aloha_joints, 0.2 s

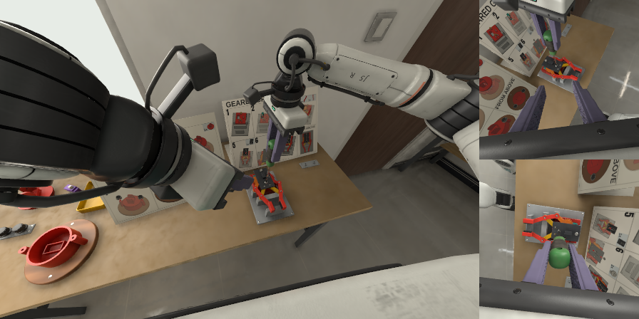R joints 89 39 -79 102 -89 100 148, 456 -170 222, 0 0 -100, 100 8 0, 33. L joints 97 26 -71 136 -102 83 -117, 331 -37 316, 37 -46 -81, -77 -64 0, 52. Torso joints 402. Base. Head -10 49. Camera 147 -14 568, 65 -12 -75, -17 -98 0
[1.688, 0.449, -1.247, 2.382, -1.779, 1.447, -2.051, 0.41, 1.554, 0.687, -1.376, 1.777, -1.545, 1.751, 2.584, 0.25, 0.402, 0.000, 0.000, 0.000, -0.175, 0.849]

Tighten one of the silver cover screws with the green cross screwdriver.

[1.687, 0.448, -1.247, 2.382, -1.780, 1.447, -2.050, 0.41, 1.550, 0.683, -1.366, 1.772, -1.546, 1.760, 2.157, 0.00, 0.402, 0.000, 0.000, 0.000, -0.175, 0.848]
